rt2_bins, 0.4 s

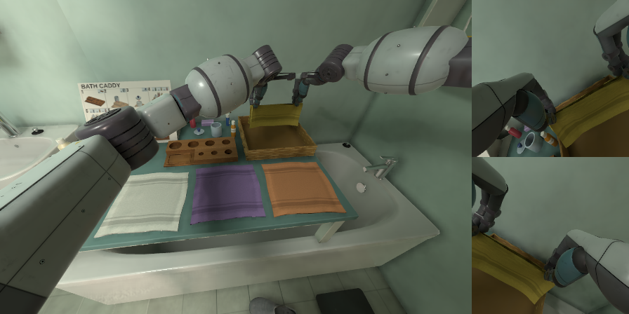R 970 -366 204, 23 1 -97, 97 2 23, 0, tips 22 46 154, 29 64 155, 7 61 154. L 968 -171 204, 23 1 -97, -97 -1 -23, 0, tips 21 -46 153, 28 -65 155, 6 -64 154. Base. Head -6 41. Camera 240 -8 526, 75 -7 -66, -10 -100 0

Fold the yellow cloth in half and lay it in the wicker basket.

0 162 126 123 129 124 127 255 128 128 128 128 128 128 128 128 128 161 126 124 128 123 128 255 128 128 128 128 128 128 128 128 128 128 128 128 128 128
